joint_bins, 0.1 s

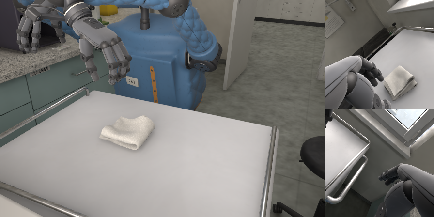R joints 143 30 -81 100 90 -99 70, 555 -102 1066, 0 0 -100, 100 0 0, 96, tips 17 -13 122, 29 106 124, 6 107 125, -18 107 121. L joints 154 -2 -133 54 112 -115 116, 640 170 1043, 0 13 -99, -4 -99 -13, 42, tips 17 -18 124, 26 -76 124, 6 -76 125, -15 -76 121. Torso joints 135. Camera 1128 570 1282, -79 -40 -46, -46 89 2

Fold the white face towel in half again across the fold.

128 128 128 128 128 128 128 255 128 128 128 128 128 128 128 128 128 128 128 128 129 129 128 130 128 128 129 110 128 128 128 128 128 128 128 128 128 128 128 128 128
